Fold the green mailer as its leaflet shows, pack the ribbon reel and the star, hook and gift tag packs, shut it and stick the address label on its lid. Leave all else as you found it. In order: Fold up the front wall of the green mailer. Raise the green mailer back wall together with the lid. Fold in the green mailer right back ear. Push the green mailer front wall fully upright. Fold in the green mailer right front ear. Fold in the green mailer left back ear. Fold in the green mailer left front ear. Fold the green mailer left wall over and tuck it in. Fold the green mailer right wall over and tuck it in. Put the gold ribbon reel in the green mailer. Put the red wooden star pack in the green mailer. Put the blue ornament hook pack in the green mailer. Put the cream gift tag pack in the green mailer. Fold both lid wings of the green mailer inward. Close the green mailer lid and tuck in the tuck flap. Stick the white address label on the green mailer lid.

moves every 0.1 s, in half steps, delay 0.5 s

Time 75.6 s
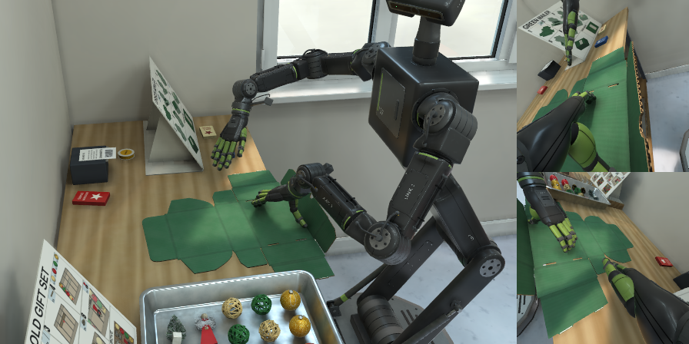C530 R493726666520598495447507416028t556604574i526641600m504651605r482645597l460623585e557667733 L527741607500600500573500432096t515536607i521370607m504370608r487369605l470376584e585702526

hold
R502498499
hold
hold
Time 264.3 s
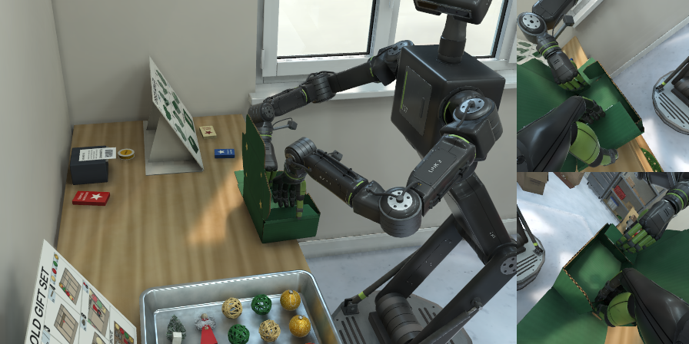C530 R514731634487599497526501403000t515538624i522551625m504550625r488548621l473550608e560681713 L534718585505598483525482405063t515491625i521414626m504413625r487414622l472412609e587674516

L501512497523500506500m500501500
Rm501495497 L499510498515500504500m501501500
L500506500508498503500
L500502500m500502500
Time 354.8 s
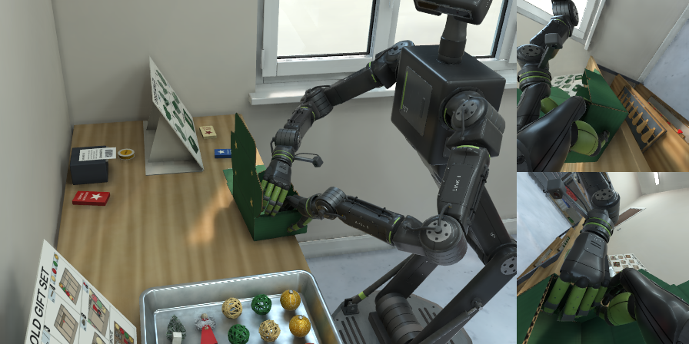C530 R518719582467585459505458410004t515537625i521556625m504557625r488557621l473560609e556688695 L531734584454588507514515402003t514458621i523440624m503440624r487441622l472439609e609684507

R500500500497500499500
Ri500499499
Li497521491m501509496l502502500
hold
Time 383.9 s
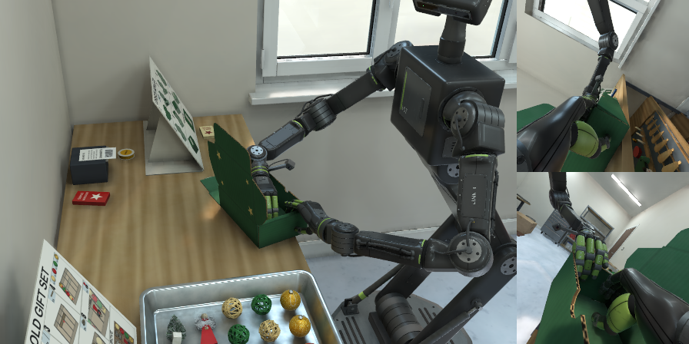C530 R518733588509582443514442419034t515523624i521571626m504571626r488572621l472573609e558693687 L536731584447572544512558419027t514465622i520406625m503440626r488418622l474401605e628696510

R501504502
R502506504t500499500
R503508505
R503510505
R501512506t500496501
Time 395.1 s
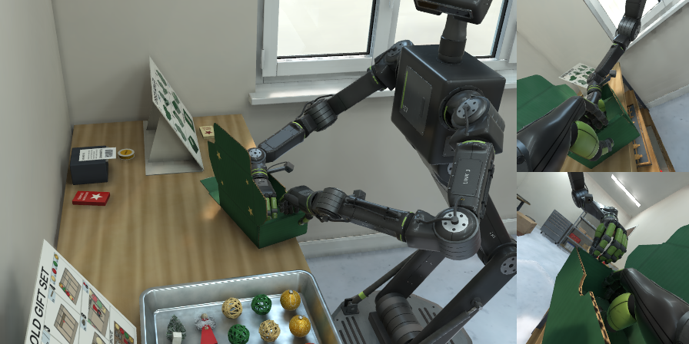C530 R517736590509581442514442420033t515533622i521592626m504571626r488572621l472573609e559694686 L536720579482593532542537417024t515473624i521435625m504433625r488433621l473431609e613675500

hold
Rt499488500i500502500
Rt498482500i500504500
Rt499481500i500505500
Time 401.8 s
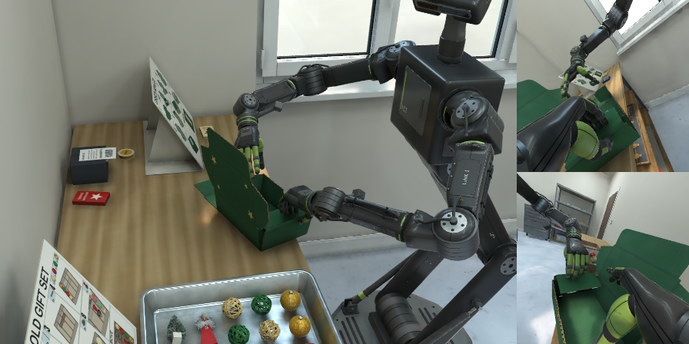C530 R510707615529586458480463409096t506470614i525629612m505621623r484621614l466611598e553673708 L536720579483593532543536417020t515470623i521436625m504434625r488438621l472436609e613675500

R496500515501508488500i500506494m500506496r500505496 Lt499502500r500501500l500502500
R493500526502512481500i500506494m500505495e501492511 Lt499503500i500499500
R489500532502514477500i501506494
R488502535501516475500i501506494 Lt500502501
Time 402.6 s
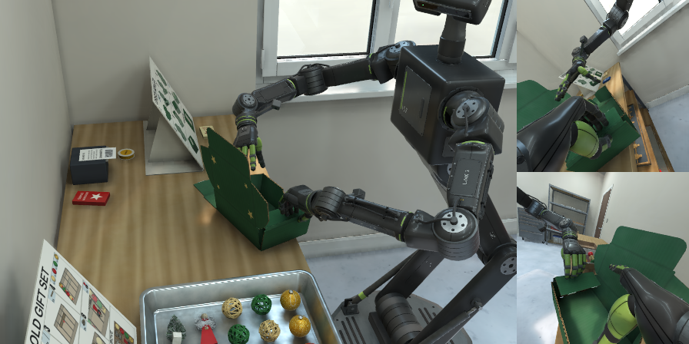C530 R509707618534584457472465411096t506470613i526637604m505652604r482645598l461623585e553672710 L536720579483593532542536417015t516467623i521437625m504437624r488441621l472440609e613675500

R502498499501500502500 L503498501500500500500m500494501
Lm500493501l500492500
Lm500498500
Lm500501500l500499500
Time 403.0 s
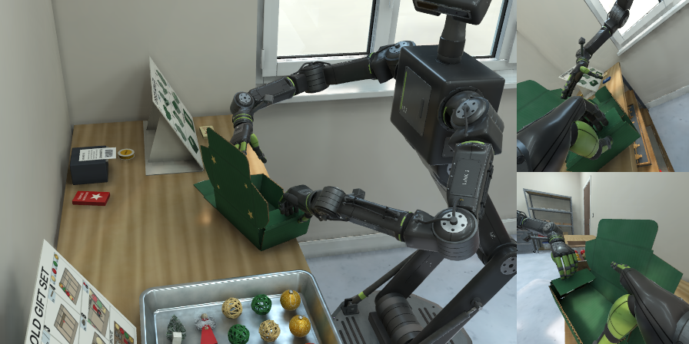C530 R507708624543577453456473414096t506470613i527642599m505653602r482645598l461623585e554672713 L536720579483593532542537417018t515470624i521436625m504438624r488441621l472440609e613675500

hold
hold
R499498507497504495500t503503503i499495505m500493507r502491508l503497504 L500498500
R494500514496508488500t508504503i495480517m499470513r505479513l509496505
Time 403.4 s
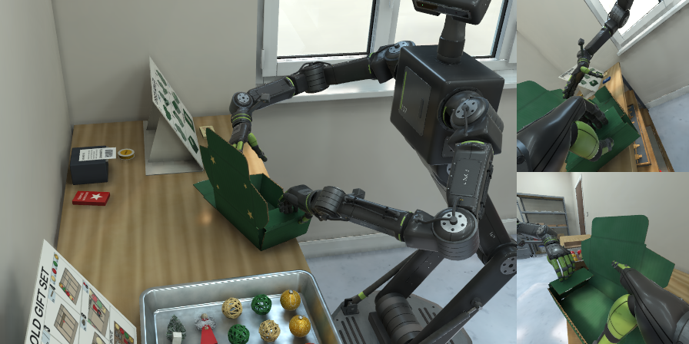C530 R506708626546574452450477416096t506470613i526645596m505653602r483645598l461623585e555672713 L536720579483593532542537417025t515473624i521433626m504432626r488434621l472432609e613675500

R489506523496514479500t509494494i495489509m499482505r505489505l507501499
R487510527494518474500t505489490l505504496 Lt500499500
R486516530493518472500i499503495m500500495r501502496
R487522527494518474500t500496496i500499498r500500498
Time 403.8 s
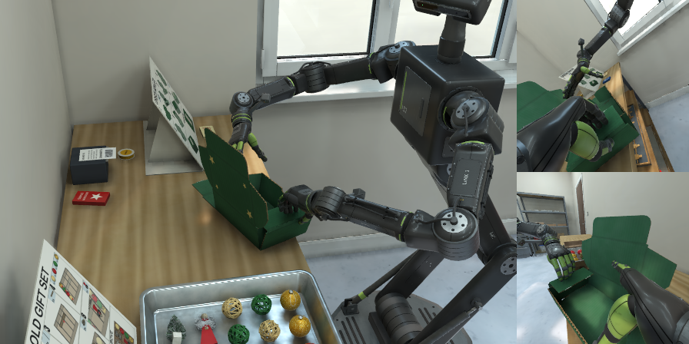C530 R506708626546574452450477416096t506470613i526645596m505653602r483645598l461623585e555672713 L536720579483593532542537417025t515474624i521433626m504433626r488433621l472431610e613675500

R489528523495520473500i500498500l500501499
R489530519495520473500
R488538517492520475500 Lt499499500
R487548513488520477500
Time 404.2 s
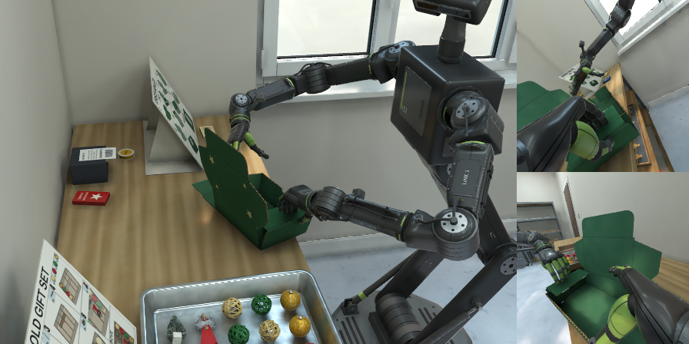C530 R504709630551566445440482422096t515467611i521630609m504632610r488631606l469623586e556674714 L536720579483593532542537417025t515473624i521433626m504433626r488433621l472431610e613675500

R484554504488518481500
R482550491490514485500
R481536480 Lt500499500
R484520477499502498500
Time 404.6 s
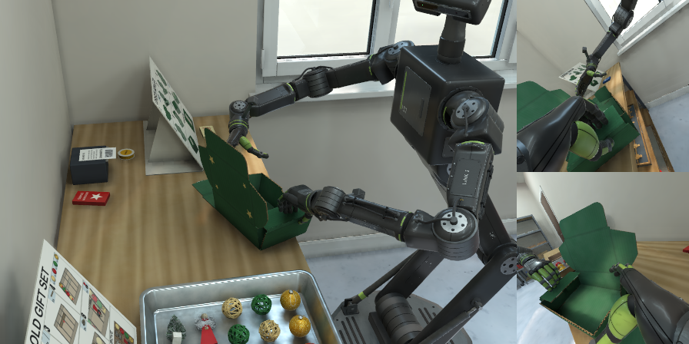C530 R501714635554554436428491431096t515464607i521630607m504630608r488631604l469625583e558677714 L536720579483593532542537417025t515473624i521433626m504433626r488433621l472431610e613675500

R490506485 Lm500501499
hold
hold
hold
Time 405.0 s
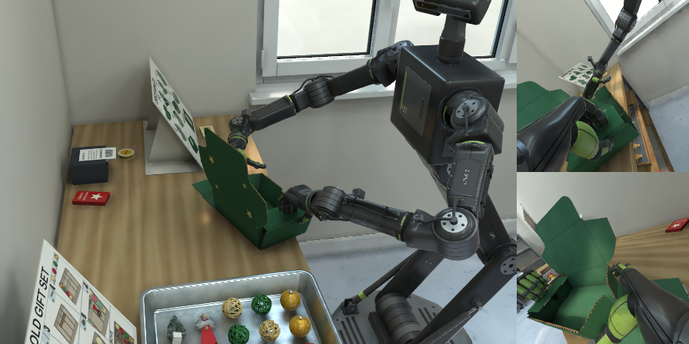C530 R497725635552538424418499443096t515463607i521630607m504630608r488631604l469625583e559684707 L536720579483593532543536417025t515473624i521433626m504433626r488433621l472431610e613675500

Lm500499501
Ri503498503m501495507r497496506l492499501
Ri505508494m501497506r496500503
Ri504509493m501498504r496502501
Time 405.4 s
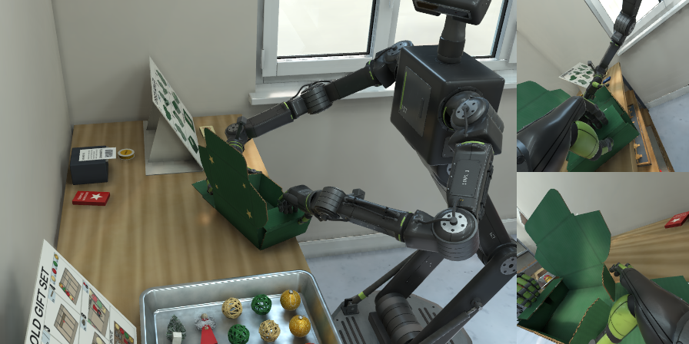C530 R494728632552537423417500444096t515463607i521630607m504630608r488631604l469625583e556685701 L535720579483593532542537417024t515473624i521433626m504434625r488433621l472431610e613675500

Ri503510492m500504501r498506497l498501499 Lt500501500
Ri501506495m500505499r499506497
Ri501504496m500505499r500506497
Ri500503497m500506498r500505496l500499501
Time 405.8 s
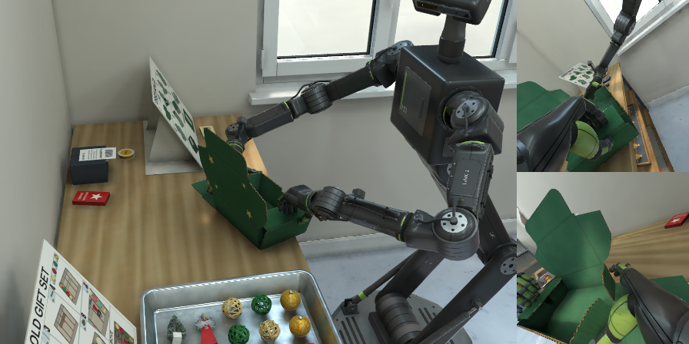C530 R494728632552537423417500444096t515463607i522629608m504629610r487630605l468625583e556685701 L536720579483593532542537417024t515473624i521433626m504434625r488433621l472431610e613675500

Rm500505499r500505496
Rm500505499r499505496 Lt500499500
Rm500505498
Rm500505498r499503497
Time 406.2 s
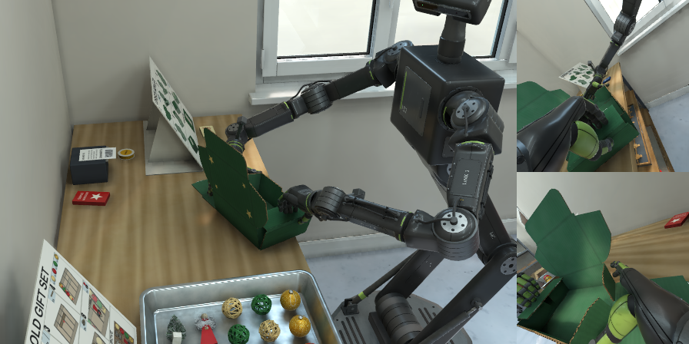C530 R494728632552537423417500444096t515463607i527640600m505631614r483635605l461625584e556685701 L536720579483593532542537417025t515473624i521433626m504434625r488433621l472431610e613675500

Rm500505497r500502498
Rm500505497
Rm500505497
R502496499496500497500 Lm501500500
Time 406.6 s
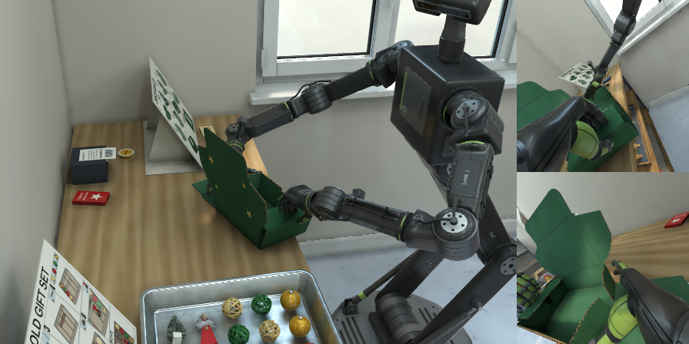C530 R494728632552537423417500444096t515463607i527643597m505637612r483642600l462624585e556685701 L536720579483593532542537417025t515473625i521433626m504433625r488433621l472431610e613675500

R502496499492500493500m500504497
R503496496487498491500m500504497e495512464
R504494491484498490500m500504497
R507494487483498488500m500504497
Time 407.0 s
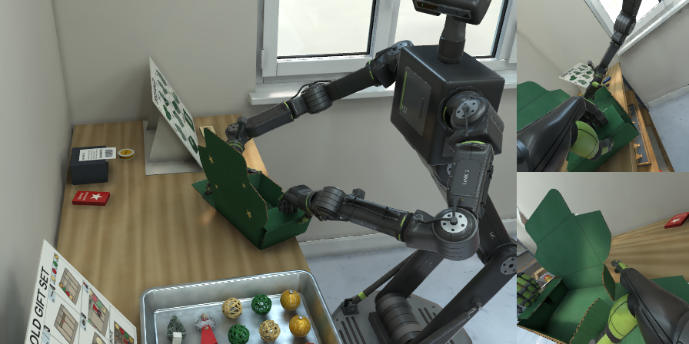C530 R494728632552537423417500444096t515463607i527643597m505644609r482645597l461624585e556685701 L536720579483593532542537417024t515473625i521433626m504433625r488433621l472431610e613675500

R509494487483500488500 Lm499500500
R511496486486500489500
R512498485490500494500
R511496486
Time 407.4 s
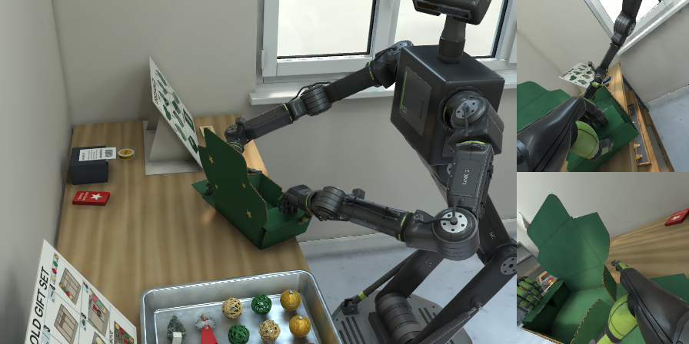C530 R494728632553531421417500444096t515463607i527643597m505649605r482645597l461624585e556687697 L535720579483593532542537417025t515473625i521433626m505433625r488433621l472431610e613675500

R509496491499500498500
R505496497e503504492
hold
R504498498
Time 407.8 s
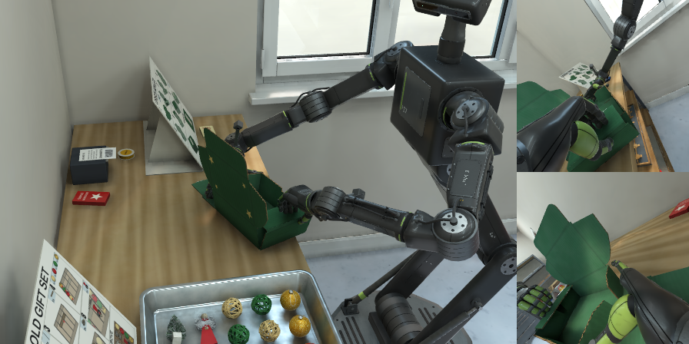C530 R495727629556517419418500443096t515463607i527643597m505653602r482645597l461624585e555688690 L536720579483593532542537417025t515473625i521433626m504433625r488433621l472431610e613675500

hold
hold
hold
Rm500490510
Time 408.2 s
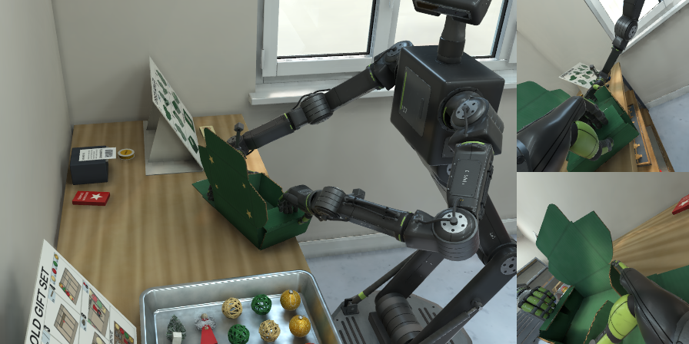C530 R497726627556514419418500443096t514463607i527643597m505653602r482645597l461624585e556690690 L536720579483593532542536417025t515473625i521433626m504433625r488433621l472431610e613675500

Rm499487512
hold
Rm499487510
Rm499484511
Rm499483511 Lt500500499
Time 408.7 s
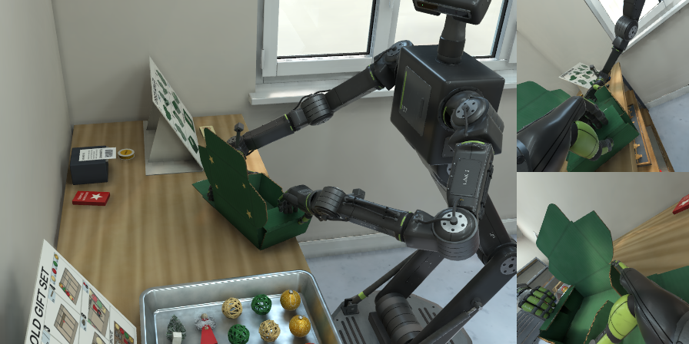C530 R497726627556514419418500443096t514463606i527643597m505653602r482645597l461624585e556690689 L536720579483593532542537417025t515473625i521433626m504433625r488433621l472431610e613675500

Rm500485508
Rm501493503
Rm502502497
Rm503507494 Lt500499500
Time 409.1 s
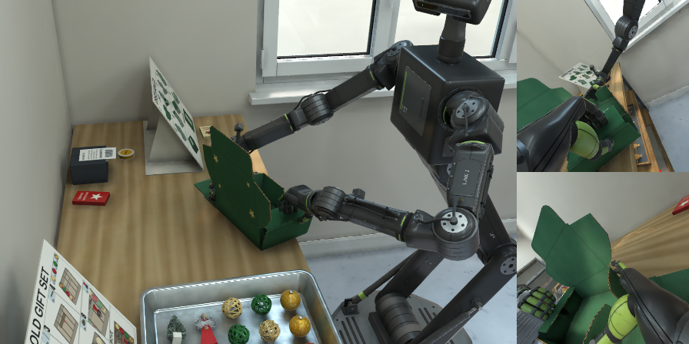C530 R496726626556514418417500443096t514463607i527643597m504641614r482645597l461624585e556690689 L536720579483593532542536417025t515473625i521433626m504433625r488433621l472431610e613675500

Rm502509493
Rm500506496
Rm498502499
Rm498506497 Lt500498501
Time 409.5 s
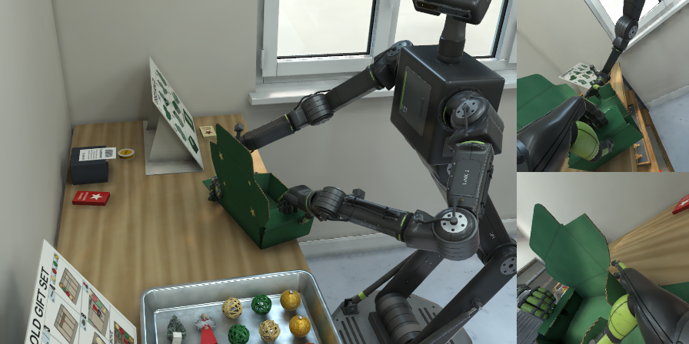C530 R497726626556514418418500443096t514463607i527643597m504625623r482645597l461624585e556690690 L536720579483593532543536417026t515474624i521433626m504433625r488433621l472431610e613675500

Rm499512492
hold
Rm500509492
Rm500507494
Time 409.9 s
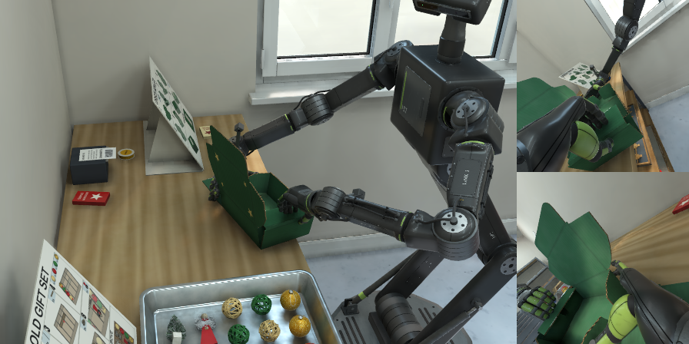C530 R497726626556514419418500443096t514463607i527643597m505634616r482645597l461624585e556690690 L536720579483593532542537417025t515474624i521433626m504433625r488433621l472431610e613675500

Lt500499499
Rm500503497
Rm500502498
hold
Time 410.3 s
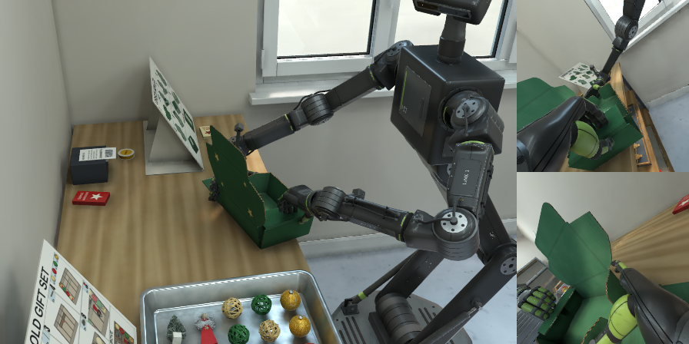C530 R497726626556514419418500443096t514463607i527643597m504646609r482645597l461624585e556690689 L536720579483593532542537417024t515473625i521433626m504433625r488433621l472431610e613675500

hold
hold
Lt499500500
R504498500
hold
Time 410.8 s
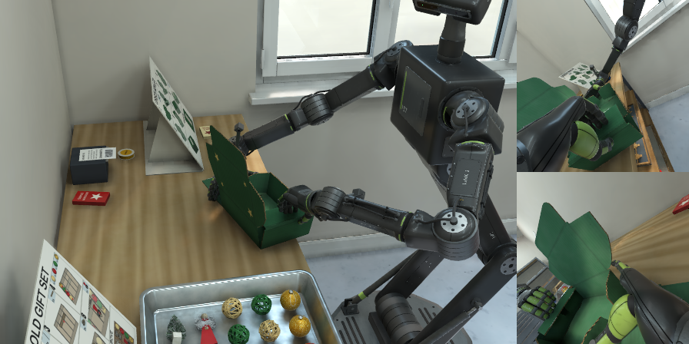C530 R497726626556514419418500443096t514463607i527643597m504653602r482645597l461624585e556690689 L536720579483593532542536417024t515473624i521433626m504433625r488433621l472431610e613675500

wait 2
R502496504500502500500
R502498508500506500500 Lt500499500
R508498512500508500500
R513498512498510501500
R515498512498508501500
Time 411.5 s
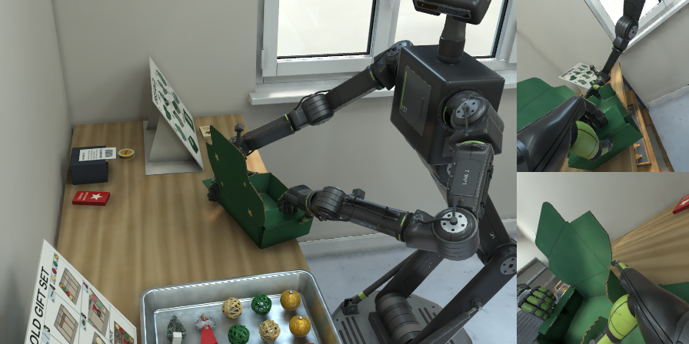C530 R497727626556514419418500443096t515463607i527643597m504653602r482645597l461624585e556690690 L536720579483593532542537417025t515473624i521433626m504433625r488433621l472431610e613675500

R518496509500506500500
R519496506500506500500
R518498504
R513500500500502500500 Lt501500500
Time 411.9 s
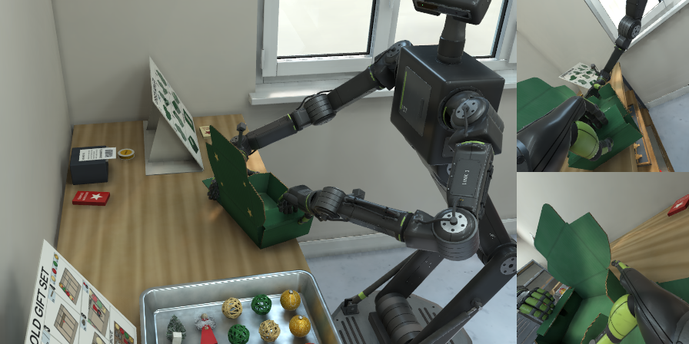C530 R497727627554514417416500446096t515463607i527643597m504653602r482645597l461624585e559692694 L535720579483593532542537417025t515473624i521433626m504433625r488433621l472431610e613675500

R507498496e510510497
hold
hold
hold
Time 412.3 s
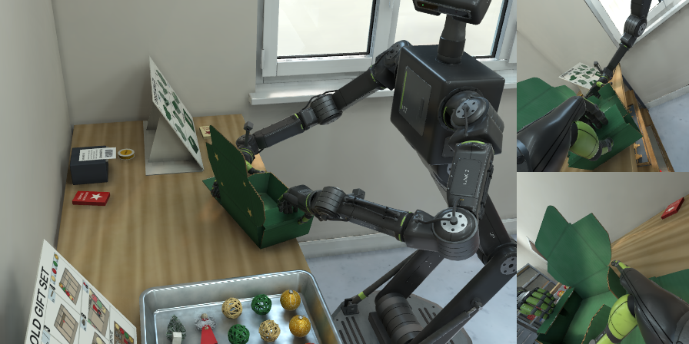C530 R501726629549514414413500451096t515463607i527643597m504653602r482645597l461624585e565695701 L536720579483593532542537417024t515473624i521433626m504433625r488433621l472431610e613675500

R504498498
hold
L502498504
L501498506
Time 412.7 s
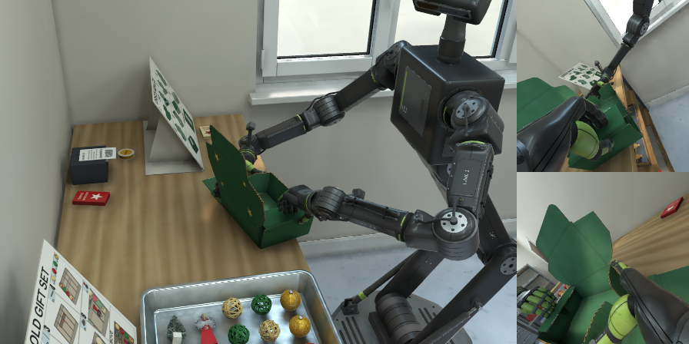C530 R502727629548514414413500451096t515463606i527643597m504653602r482645597l461624585e567697702 L535720579483593532542537417025t515473625i521433626m504433625r488433621l472431610e613675500

L500498509
L498498510
L495500512t500499500
L493500513
L493500513
L493500513t500498500
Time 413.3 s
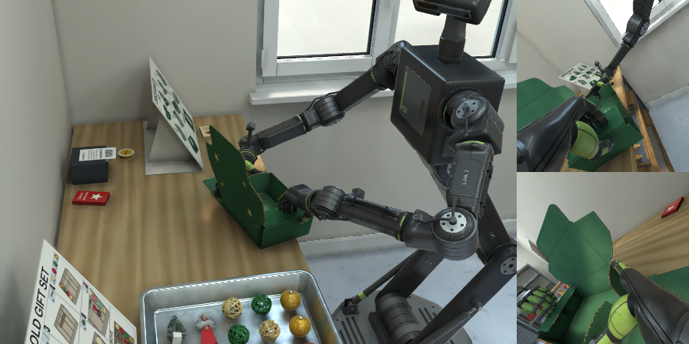C530 R502727629548514414413500451096t515463606i527643597m504653602r482645597l461624585e567697702 L535720580483593532542536417025t515473625i521433626m504433625r488433621l472431610e612675500

L495500512t500498499
L496500513
L496500513
L496502511
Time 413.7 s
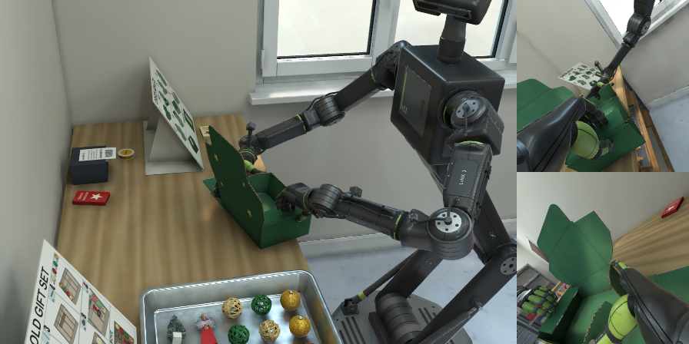C530 R502727629548514414413500451096t515463606i527643597m504653602r482645597l461624585e567697702 L534720582483593532542536417025t515474625i521433626m504433625r488433621l472431610e610676501

L499502507t501495500
Lt501494500
hold
Lt501493499
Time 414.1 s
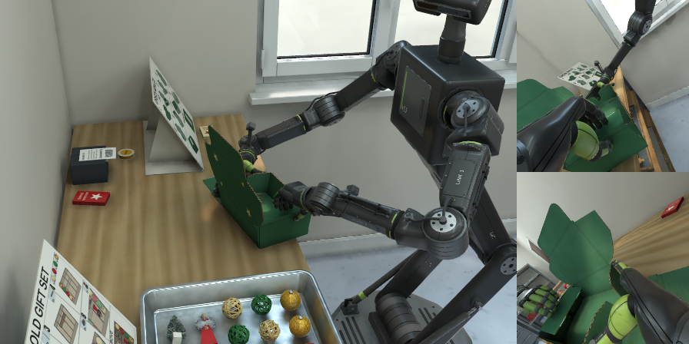C530 R502727629548514414413500451096t514463606i527643597m504653602r482645597l461624585e567697702 L532720584483593532543536417027t515475624i521433626m504433625r488433621l472431610e608676502

Ri501499501 Lt501492499
Ri501498503
Ri501497504 Lt501492499
R503498496i500497505
Lt501491498
Ri500498502
Ri501504494
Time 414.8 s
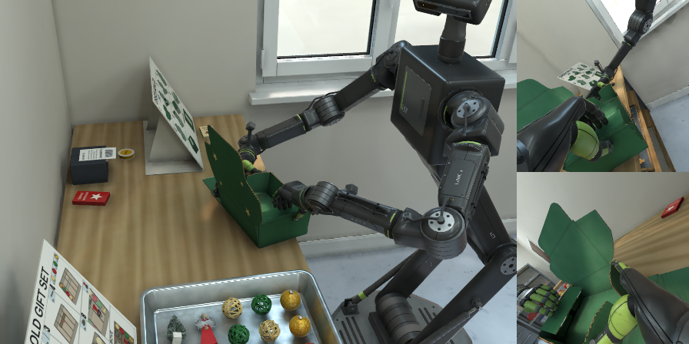C530 R502727629549514414413500451096t514463606i527643597m504653602r482645597l461624585e567697702 L532720585483593532543536417027t515475625i521433626m504433625r488433621l472431610e607677503

Ri500505493
L501500506t501491498
Ri500505493 Lt502491498
Ri500505493
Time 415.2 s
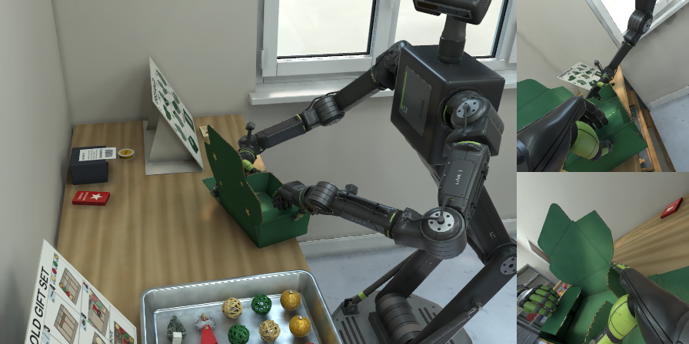C530 R501727630548514414413500451096t514463606i527642600m504653602r482645597l461624585e567697702 L532720585483593532543536417026t515474625i521433626m504433625r488433621l472431610e607677503

Ri501505493
Ri501503495
Ri501500500
Ri500498502
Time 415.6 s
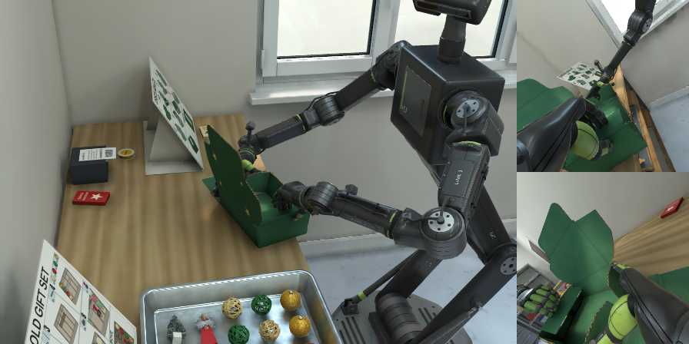C530 R502727630549514414413500451096t514463606i527644597m504653602r482645597l461624585e567697702 L532720585483593532543536417025t514473624i521433626m504433625r488433621l472431610e607677503

Rm500486513
Rm500484514
Ri500503496m500485513 Lt502492499
Ri500503496m501483513
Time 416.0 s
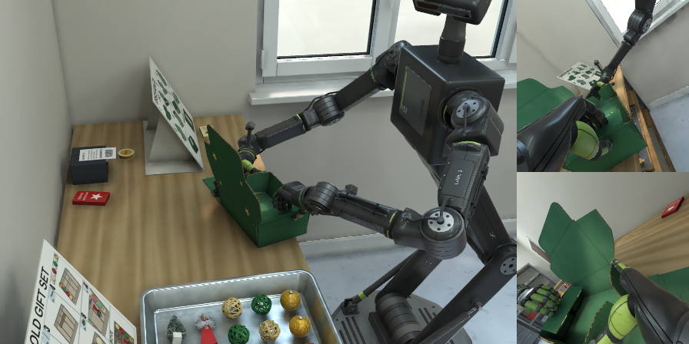C530 R502727630549514414413500451096t514463606i527647592m504653602r482645597l461624585e567697702 L532721585483593532543536417025t515473624i521433626m504433625r488433621l472431610e607677503

Rm501483512
Ri500501499m501483512 Lt501491499
Rm501483511
Rm500482511 Lt500491498
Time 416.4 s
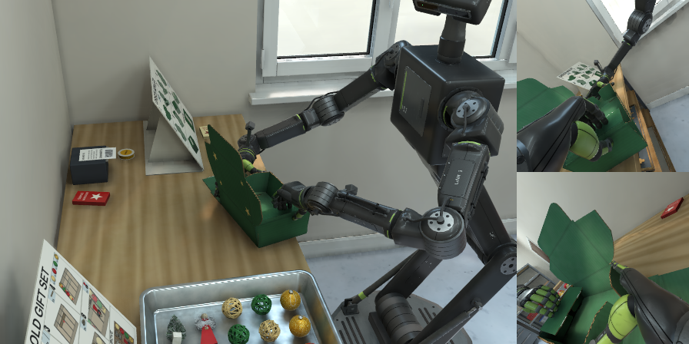C530 R501726630549514414413500451096t514463606i527643597m504648607r482645597l461624585e567697702 L532721585483593532543536417025t515473624i521433626m504433625r488433621l472431610e607677503

Ri500499500 Lt499491498
hold
hold
Lt498490498
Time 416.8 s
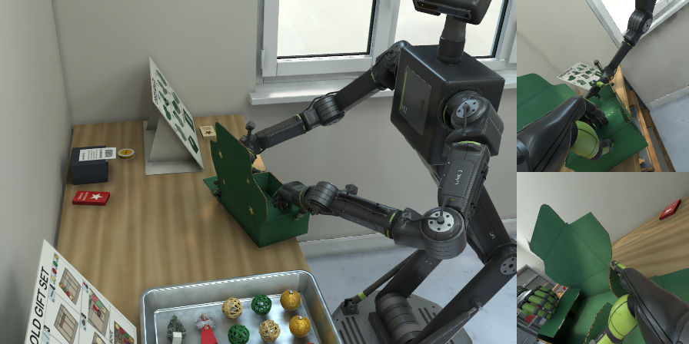C530 R501726630547514413412500452096t514463606i527645595m504641613r482645597l461624585e567697703 L532720585483593532543536417025t517473625i521433626m504433625r488433621l472431610e607677503

hold
hold
L500502504499498503500t498490497
L500504504496498504500
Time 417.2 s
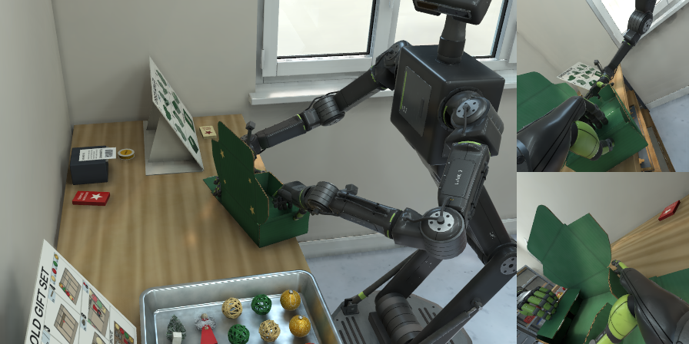C530 R501726630547514413412499453096t514463606i527644595m504639614r482645597l461624585e567697703 L532720585483593532543536417025t517474625i521433626m504433625r488433621l472431610e607677503

L500506504492496506500t497490497
L500508504491494509500t497491498
L500510504491494509500
L500512504490496507500
L499512503490496507500t498493499
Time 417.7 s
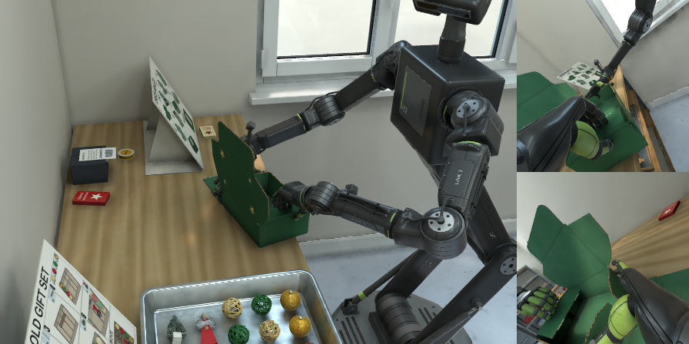C530 R501726630547514413412499453096t514463606i527644595m504639614r482645597l461624585e568697703 L532721585483593531543536417025t516473625i521433626m504433625r488433621l472431610e608677503

L502512504491496509500i500501499
L502510504491496509500t499494499
L502508504492496506500e497504504
L501508502495496503500
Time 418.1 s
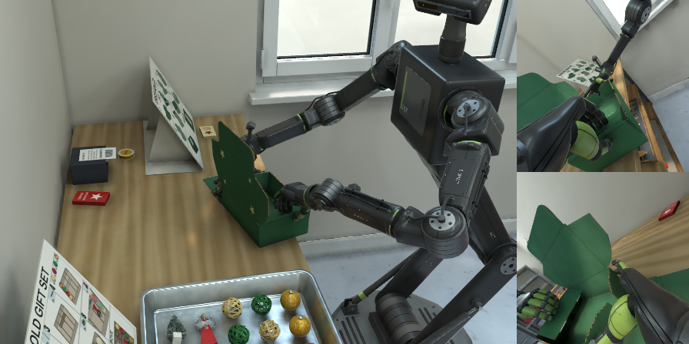C530 R501726630547514413412499453096t514463606i527644595m504639614r482645597l461624585e567697703 L532722585477594524544532416023t515471624i521433626m504433625r488433621l472431610e608676502

L501506502496498502500t501495499
hold
Ri500499502m500487507 Lt502496500
Rm500486508 Li501501501
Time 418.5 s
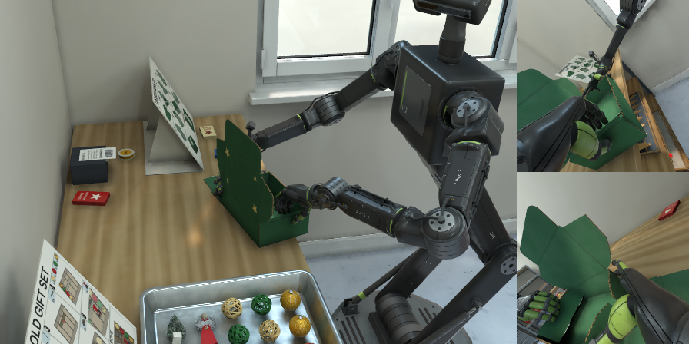C530 R501726630547514413412499453096t514463606i527644595m504636616r482645597l461624585e568697703 L532724584471594516545528415023t513471624i521433625m504433625r488433621l472431610e608676503

Rm500486508 Lt502496500
Rt500502501m500489505 Lt503496499
Li500501500
Rt500502502m500491504
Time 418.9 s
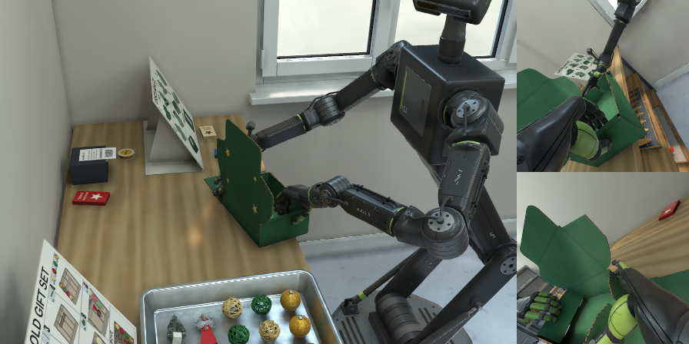C530 R501726630547514413412499453096t515463606i527644595m504635617r482645597l461624585e568697703 L532725584470595512547526415023t513471624i521433625m504433625r488433621l472431610e608677503

hold
Lt501498500i499502499m500505500r500504500l500506500
L503500501t501500500
L504498498m500505500r500504500l500506500
